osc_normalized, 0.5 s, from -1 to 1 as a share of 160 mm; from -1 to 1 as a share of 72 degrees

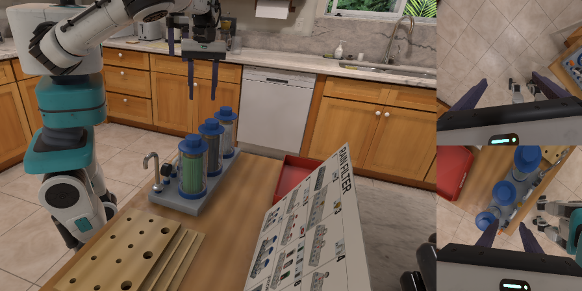R 428 -211 259, 0 1 -100, -96 28 0, 58. L 460 252 295, 0 0 -100, 21 -98 0, 128. Base. Camera 163 -1021 536, 33 82 -47, 93 -35 5

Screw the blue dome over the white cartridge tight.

done
